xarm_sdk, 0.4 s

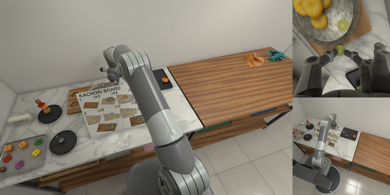R 771 155 84, 5 8 -100, 84 -55 0, 17, tips 0 -22 175, 30 105 172, 0 18 176, -30 102 173. Base. Camera 13 135 828, 61 -18 -77, -28 -96 0
arm.set_servo_cartesian([770.8, 154.7, 84.4, 179.9, -5.6, 56.6])
arm.set_gripper_position(92)
arm.move_thumb(0.0, -22.3, 174.7)
arm.move_index(30.3, 104.9, 172.2)
arm.move_middle(0.0, 17.5, 176.3)
arm.move_ring(-30.3, 102.3, 173.4)
base.move(0.0, 0.0, 0.0)

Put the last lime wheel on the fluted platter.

arm.set_servo_cartesian([776.1, 210.3, 76.5, 179.9, -5.5, 58.1])
arm.set_gripper_position(9)
arm.move_thumb(0.0, -18.8, 173.6)
arm.move_index(30.3, 104.8, 172.3)
arm.move_middle(0.0, 11.8, 174.2)
arm.move_ring(-30.3, 101.9, 173.6)
base.move(-0.1, 0.0, 0.0)
